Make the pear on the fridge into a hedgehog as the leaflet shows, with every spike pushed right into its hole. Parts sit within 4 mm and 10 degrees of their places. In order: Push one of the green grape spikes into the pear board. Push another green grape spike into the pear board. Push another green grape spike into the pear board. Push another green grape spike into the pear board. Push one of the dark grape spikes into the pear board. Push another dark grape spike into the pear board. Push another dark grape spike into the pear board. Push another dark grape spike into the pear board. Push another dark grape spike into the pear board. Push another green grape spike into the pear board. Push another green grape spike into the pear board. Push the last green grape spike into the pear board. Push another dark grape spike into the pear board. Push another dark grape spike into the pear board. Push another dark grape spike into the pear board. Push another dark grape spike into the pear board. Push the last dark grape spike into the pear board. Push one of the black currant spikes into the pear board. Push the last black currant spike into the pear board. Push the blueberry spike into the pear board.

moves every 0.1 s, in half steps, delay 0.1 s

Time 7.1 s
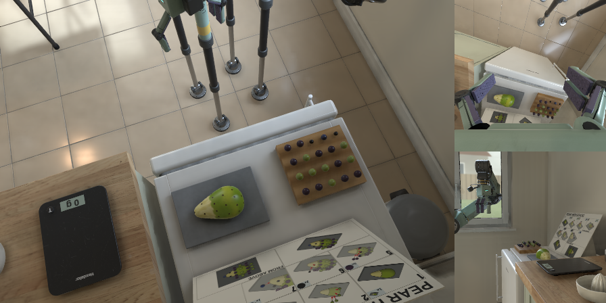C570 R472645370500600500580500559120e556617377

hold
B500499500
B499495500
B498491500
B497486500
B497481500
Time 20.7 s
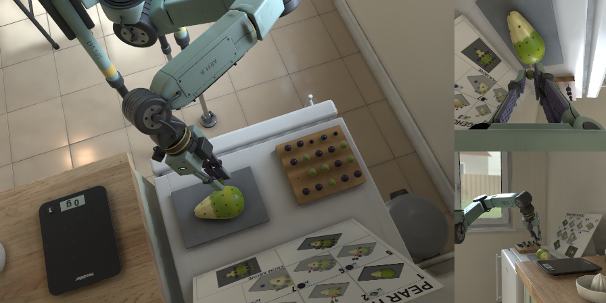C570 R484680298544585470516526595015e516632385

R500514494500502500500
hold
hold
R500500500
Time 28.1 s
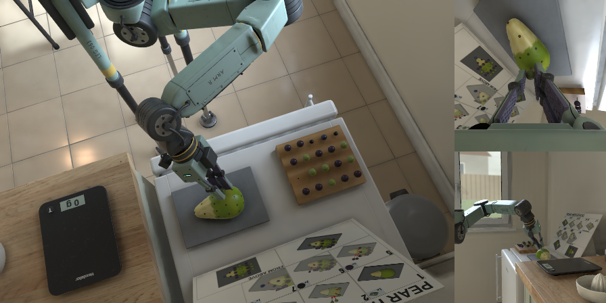C570 R484690295540584464519531593015e518638386

hold
R500498500498500500514
R500498500498500500509
hold
hold
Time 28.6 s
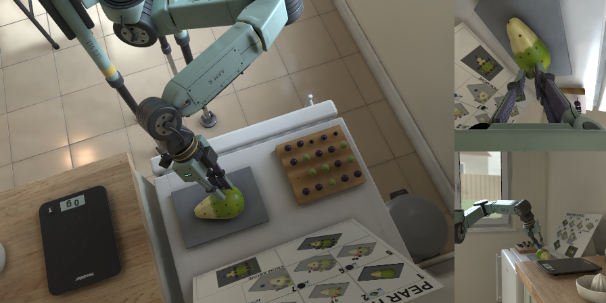C570 R485689295540584463519532593020e519639386

hold
hold
R500498502
R498496502
R496494504
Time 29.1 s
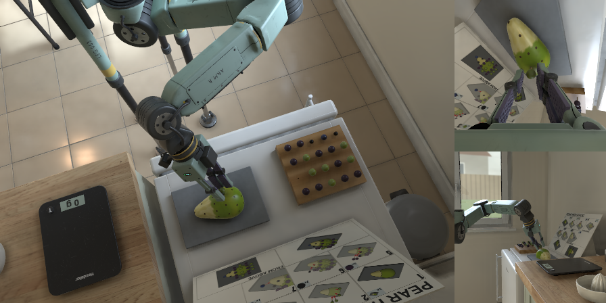C570 R484689295540584463519532593025e519638386

R494490506
R494488508
R494486508
R496486506
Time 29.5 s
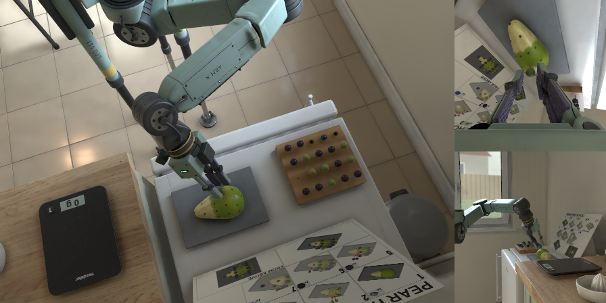C570 R483687296540584463519532593025e518637386

R496488504
R496492502
hold
R500500500
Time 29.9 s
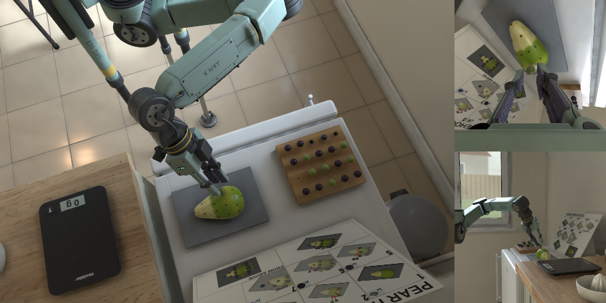C570 R482684297540584463519532593025e518636387

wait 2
R498492504502498500500
R500484508504496500500
R512480511506490500500
R527478515508486500500
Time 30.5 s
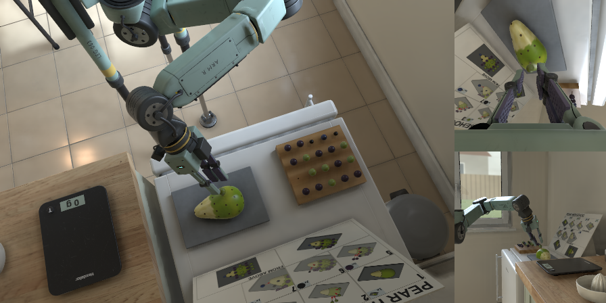C570 R482683298541584465517531594025e517635387

R547482522512484501500
R565490527512482501500
R575498528512482501500
R577502528512482501500
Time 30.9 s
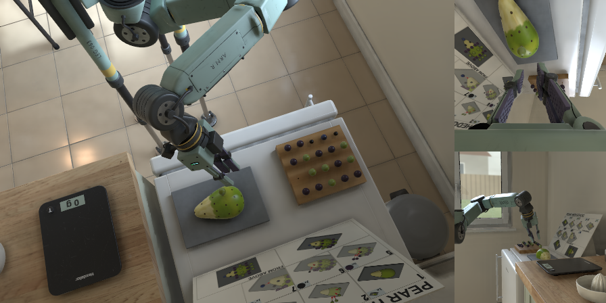C570 R491679302544587476506524597025e517632390

R579508526512482501500
R583514526512482499500e505512522
R583518526510484498500
R585518524510484498500
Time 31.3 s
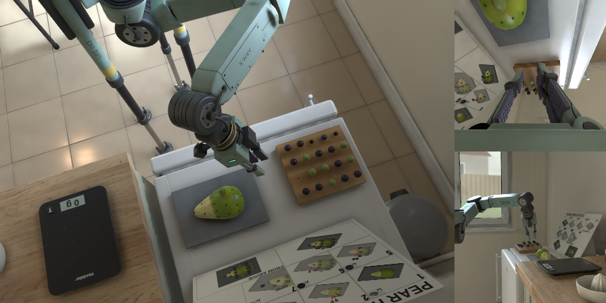C570 R509681308545589490493515599025e518633396

R585518522512482497500
R579522520512482497500
R571528517510482496500
R561532517510484496500
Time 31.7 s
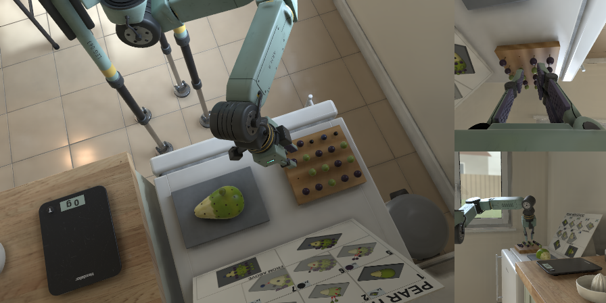C570 R527685313547588503480506598025e518635399

R541532512508486496500
R522532507506490496500
R508532502504494498500
R500528500
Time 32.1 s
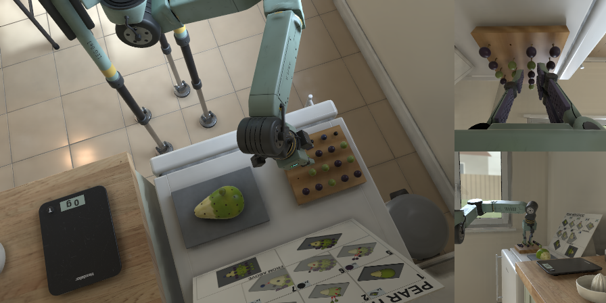C570 R536692316547587514470501595025e519637397

R498522500
R498516500
R498508500
hold
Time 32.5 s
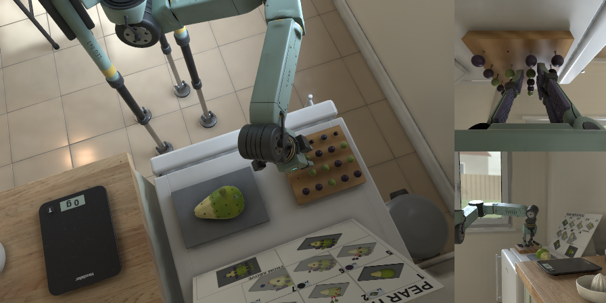C570 R537697316547587515469500595025e520639396

R500500500
hold
hold
R500500500500500500487
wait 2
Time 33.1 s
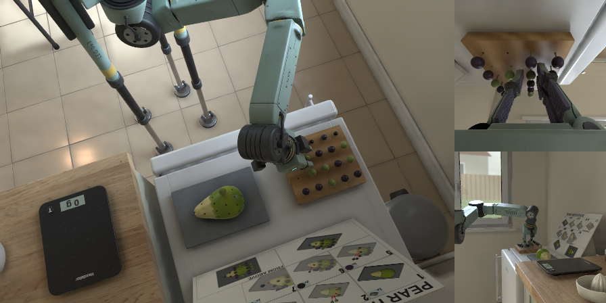C570 R536698316547587515469500595023e520639396

hold
hold
hold
hold
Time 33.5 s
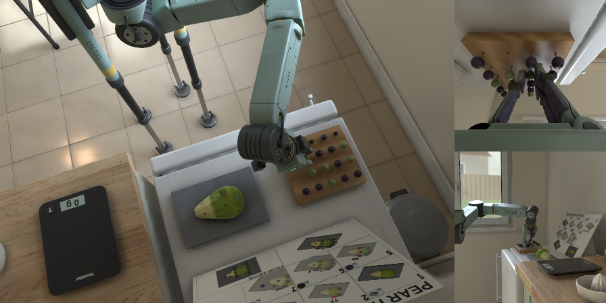C570 R536698316547587515469500595016e520639396

hold
R500492500
R500482498
R500464500500498498500
R498456500496496500500
R490454500488490499500e497490512
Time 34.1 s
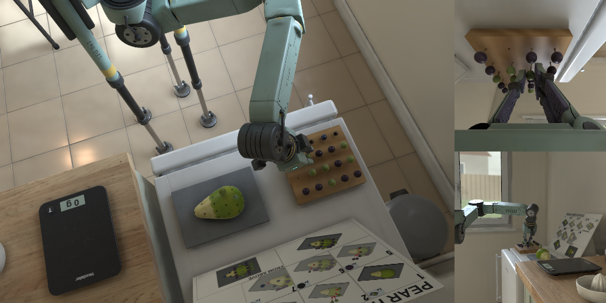C570 R536694316548587515469500595016e519638396

R480460497478482499500
R466470496474476501500
R456478498474476503500
R450486498476478503500
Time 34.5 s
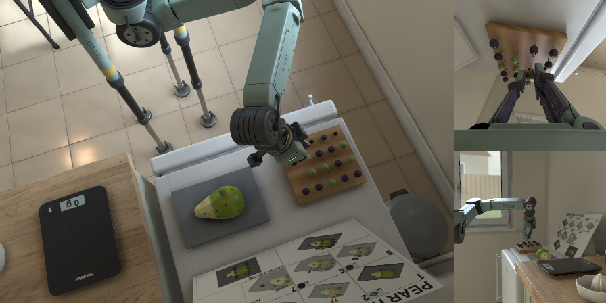C570 R532685315546588508457514589016e519636399

R446490497474476503500
R444492495474476505500
R444494493476476505500
R440498493476476507500
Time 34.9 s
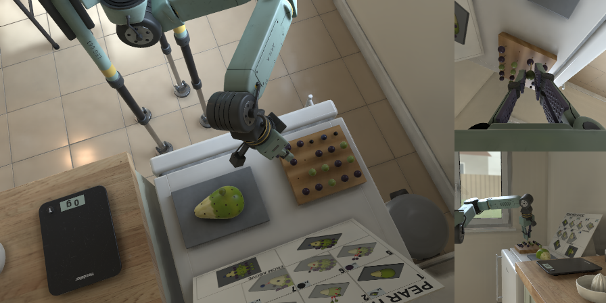C570 R521683314544590499443529577016e519636402

R438500495476478507500
R440502497476478507500
R442506495476476509500
R442508493475476511500
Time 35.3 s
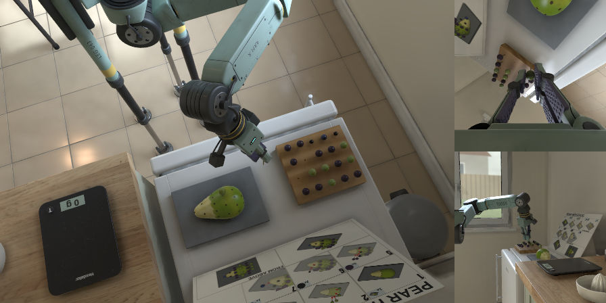C570 R507682313541591489429539559016e519637402

R442510493477476511500
R442510493478476509500e505514486
R444512493477476511500
R448514494477476513500
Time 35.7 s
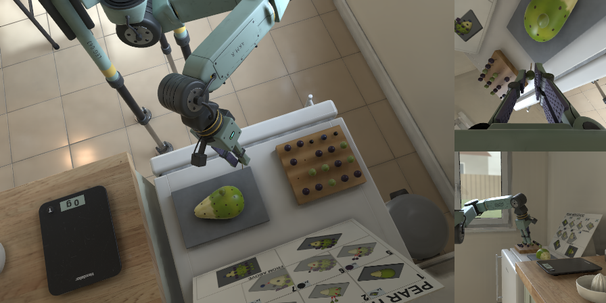C570 R495684312538591480417542537016e520639400

R452516492477478513500
R461516488477478513500
R467516482477478513500
R479516481483482511500
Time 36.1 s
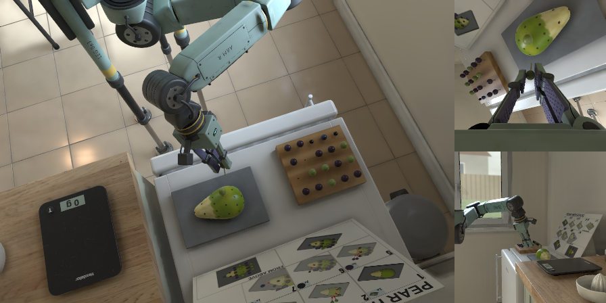C570 R484688310534590471409539515016e521642398

R491518480488486509500
R497516482
R501510486
R502504494
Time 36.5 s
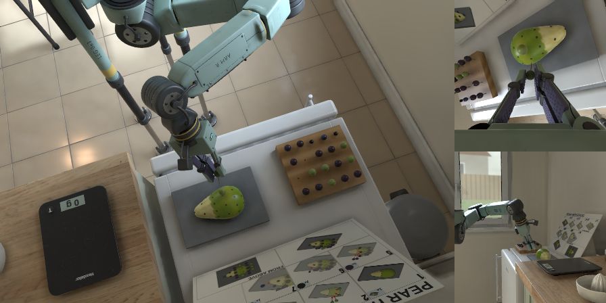C570 R482691306531589466406534501016e521645395

hold
R500500500
hold
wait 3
R500500500500498498500
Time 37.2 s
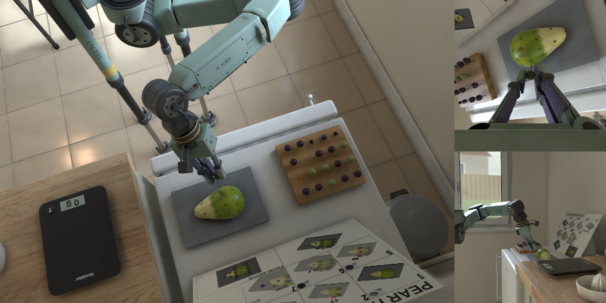C570 R482692305531589466406534502016e521645394

R498500500500496496500
R496500500500494496500
R496500500500494496500
R498500500500494496500
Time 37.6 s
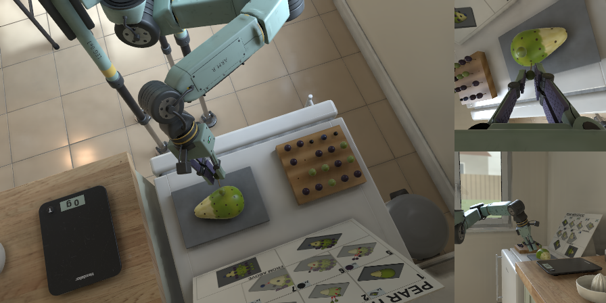C570 R481692305534588467407536498016e521644393

R500502500500496496500
R500502498500496498500
hold
hold
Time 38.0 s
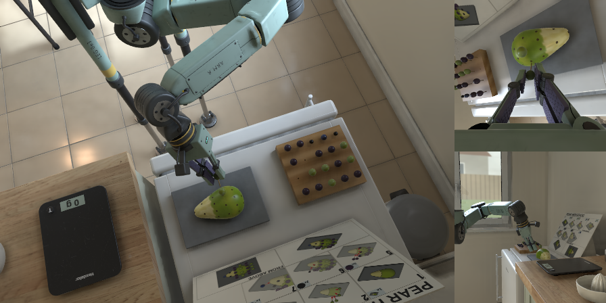C570 R481692305537587468408538495016e520642390

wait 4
R500500498
R500502496
R500502496
R502502496
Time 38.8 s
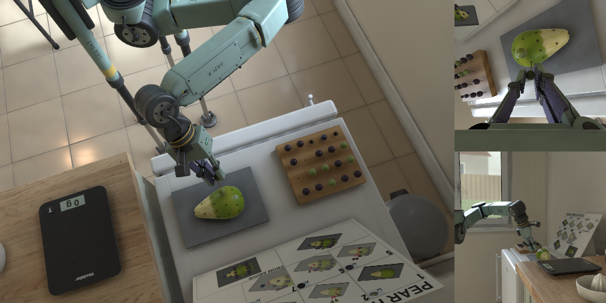C570 R481692304537587468408538495016e520642390

R502502496
R500504494
R500506494
R502506494
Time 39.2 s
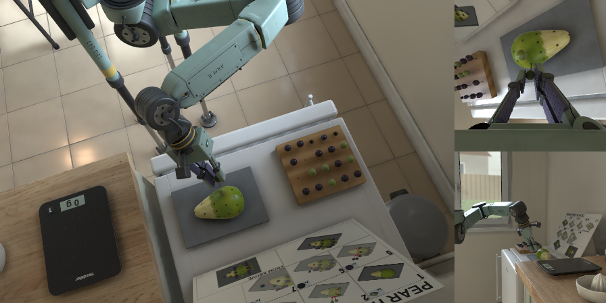C570 R481693303538587468408538495016e520642389

R502504494
R502504494
R502504492
R502506492
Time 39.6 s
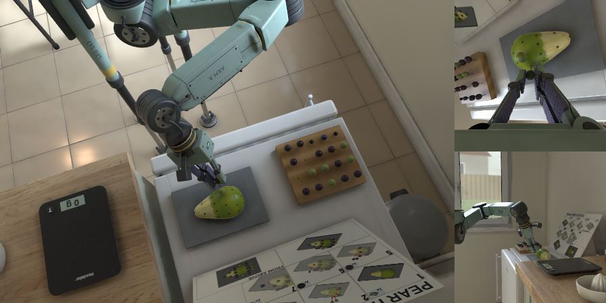C570 R482693302537587468408538495016e520642388

R502506492
R502506494
R502506494
hold
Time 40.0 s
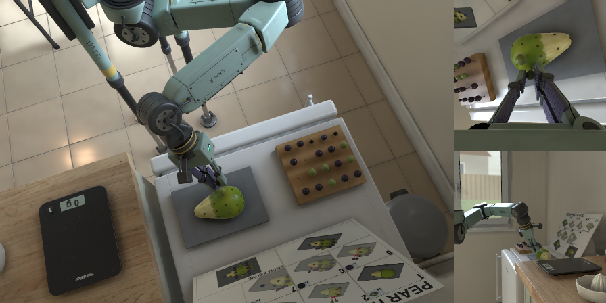C570 R482694301537587468408538495016e520643388

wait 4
R500502500
R500500502
R500498502
R498496504
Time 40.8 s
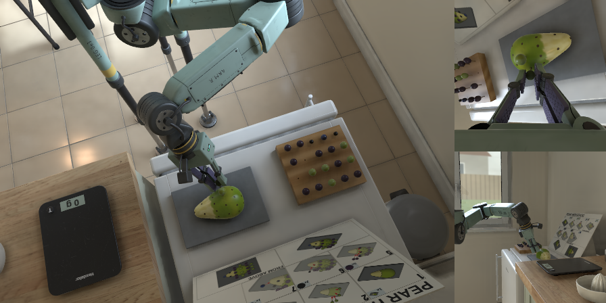C570 R482694301537587468408538495016e520643388

hold
hold
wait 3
R500496502
R498494504
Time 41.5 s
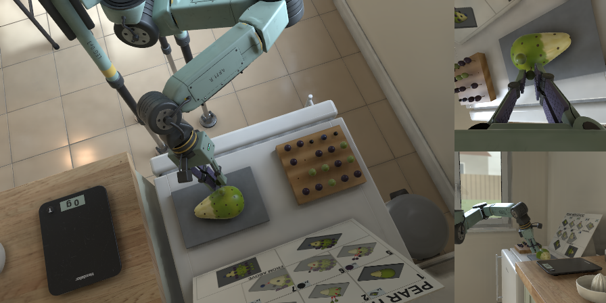C570 R482694302537587468408538495016e520643388

R498490508
R496488510
R495488512
R496492510
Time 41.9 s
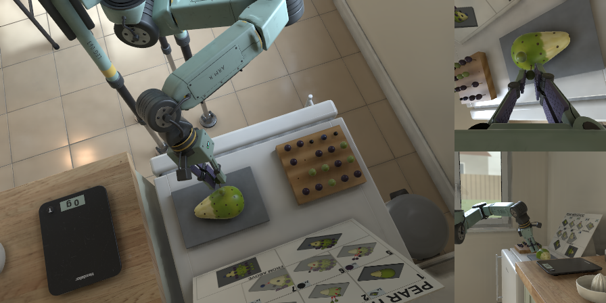C570 R482693303537587468408538496016e520642389

R498496508
R498498506
hold
hold
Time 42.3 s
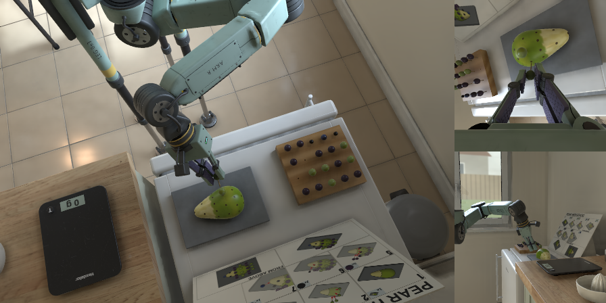C570 R481692305537587468408538495016e520641390

R500500500
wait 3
R502502498
hold
R500502498
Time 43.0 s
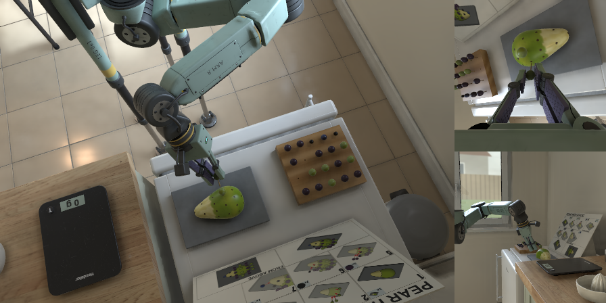C570 R481692305537587468408538495016e520641390

R500502496
R502504494
R502504494
R502504496
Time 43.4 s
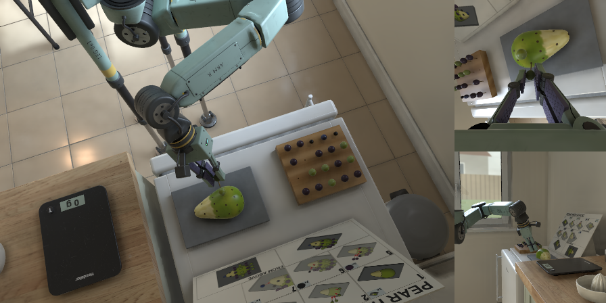C570 R481692304537587468408538495016e520642390

R502504496
R504504494
R504506492
R504506492
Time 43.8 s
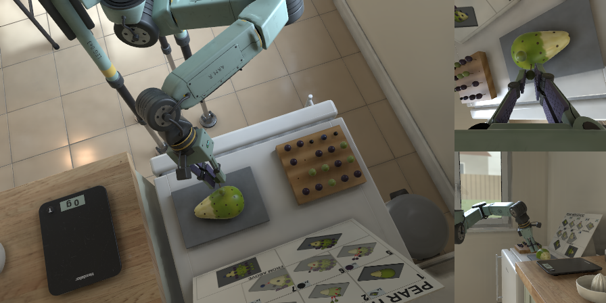C570 R482693303537587468407538496016e520642389

R504506490
R504506490
R504504490
R502504492
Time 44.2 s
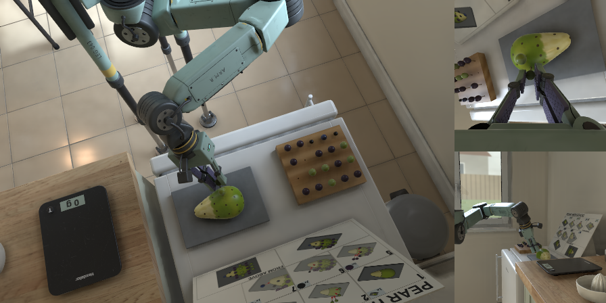C570 R482694301537587469407538496016e520643388

R504504492
R504504492
hold
hold
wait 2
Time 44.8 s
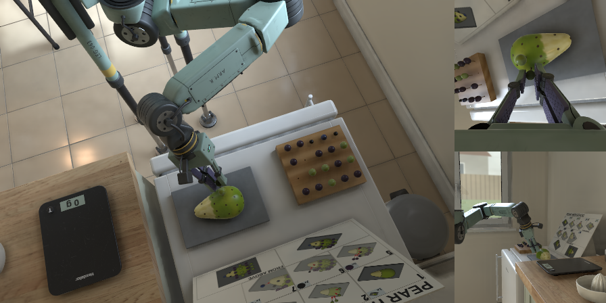C570 R482694301537587469407538496016e520643387

hold
R504502496
R502500500
hold
R500498502
hold
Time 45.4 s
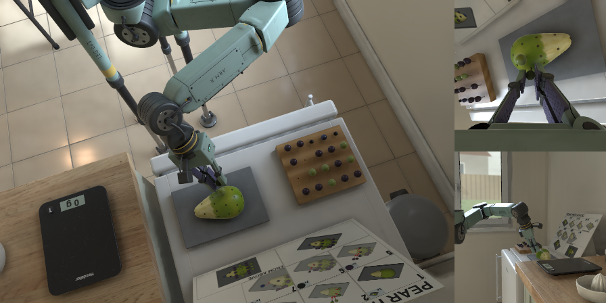C570 R482694301537587468407538496016e520643388

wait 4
R500496502
hold
R500494502
hold
R500496502
hold
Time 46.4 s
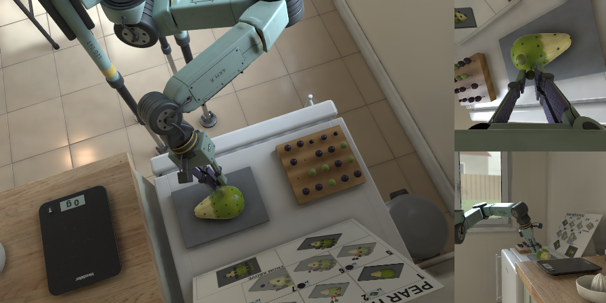C570 R482694301537587468407538496016e520643388

hold
R500496504
R500494506
hold
hold
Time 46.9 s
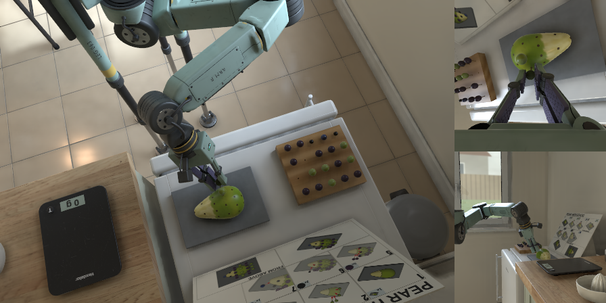C570 R482694302537587468407538496016e520643389

hold
hold
hold
R498494506
R498492508
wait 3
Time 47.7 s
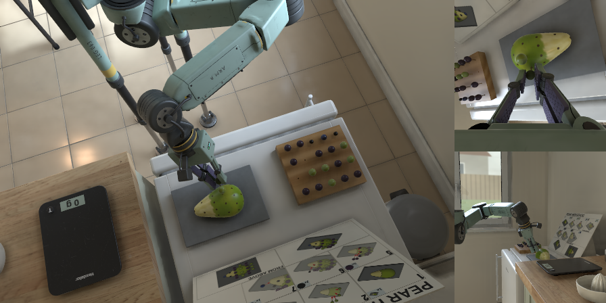C570 R482694302537587468407538496016e520642389

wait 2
R498492504
R498490508
R498490508
R498490508
hold
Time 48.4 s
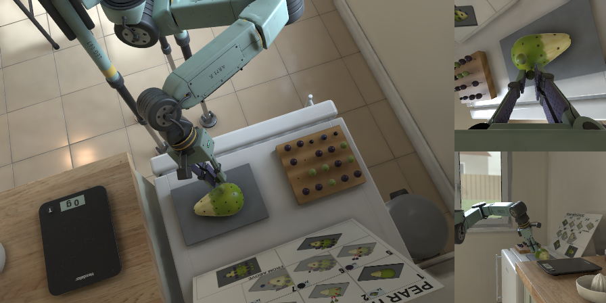C570 R482693303537587468407538496016e520642390

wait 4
R500494502
R500494500
R500496498
R500496496
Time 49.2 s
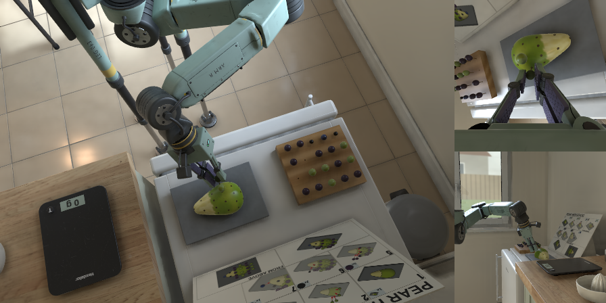C570 R482693304537587468407538496016e520642390

R502498494
R502500494
R500500492
R498500492
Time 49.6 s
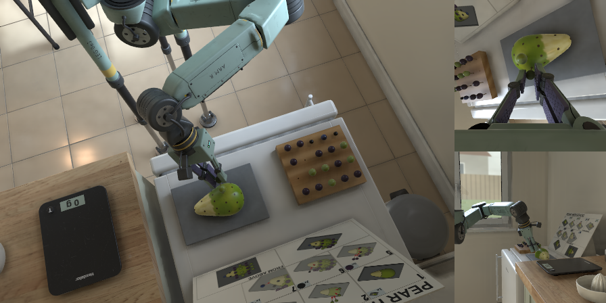C570 R482693303537587469408538495016e520642389

R500502492
R502502494
R500502494
R500504496
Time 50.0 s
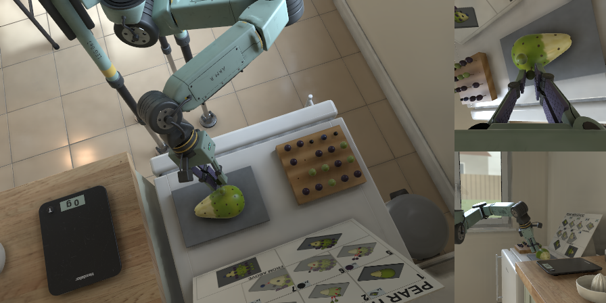C570 R483694302537587468408538495016e520642389

R498502496
hold
R498502498
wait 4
R498502498500502500515
R498502498500502500505
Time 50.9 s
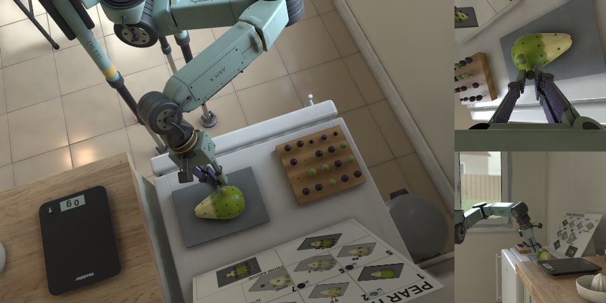C570 R483694302538587468408538495016e520642388

hold
R498502500
hold
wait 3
R500500502
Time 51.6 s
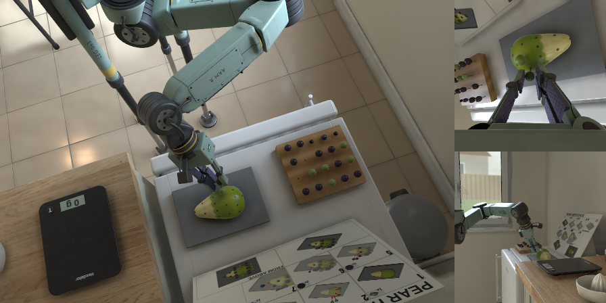C570 R482694301537587468408538496021e520642388

R502500504
R502502504
R502502502
R502502502
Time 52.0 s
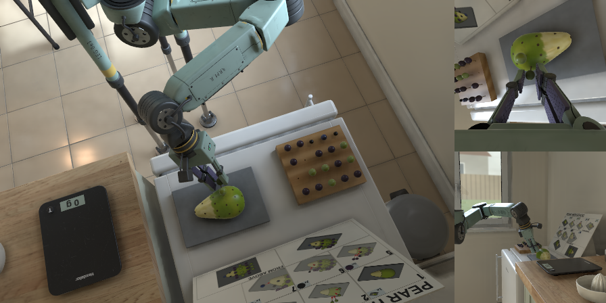C570 R483694302537587468408538496021e520643389

hold
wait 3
R500500500500500500491
hold
hold
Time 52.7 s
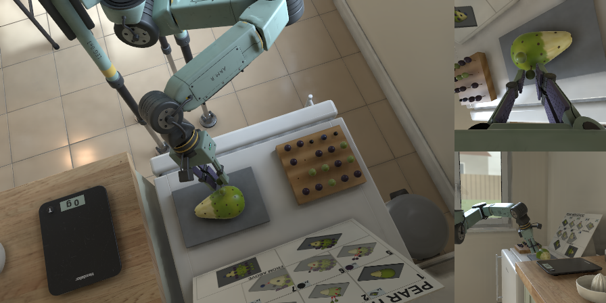C570 R483695302537587468408538496020e520643389

hold
hold
hold
hold
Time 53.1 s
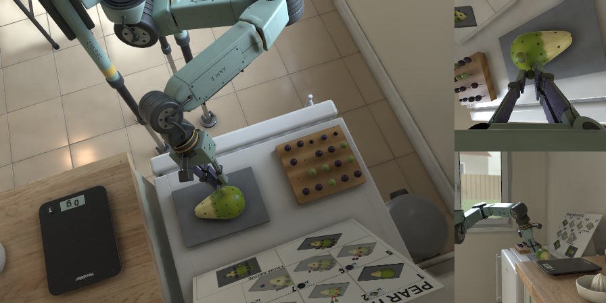C570 R483695302537587468408538496016e520643389

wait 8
R500498502
hold
hold
R498498502
hold
hold
R500498502
hold
hold
R500498502
R498496504
